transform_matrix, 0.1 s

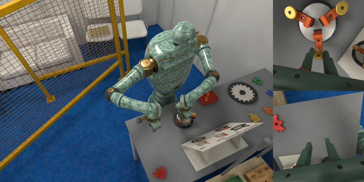R 404 -408 1053, 0 1 -100, -100 5 0, 35. L 411 -171 974, -1 -1 -100, 100 8 -1, 24. Base. Camera 827 -711 2093, -55 28 -79, 50 86 -5
right matrix: -0.050 -0.999 0.001 0.404 -0.999 0.050 0.007 -0.408 -0.007 -0.001 -1.000 1.053; gripper: 0.035
left matrix: -0.082 0.997 -0.009 0.411 0.997 0.082 -0.006 -0.171 -0.006 -0.009 -1.000 0.974; gripper: 0.024
base: 0.000 0.000 0.000

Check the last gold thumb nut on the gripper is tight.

left matrix: -0.083 0.997 -0.009 0.412 0.997 0.082 -0.006 -0.170 -0.006 -0.010 -1.000 0.972; gripper: 0.013
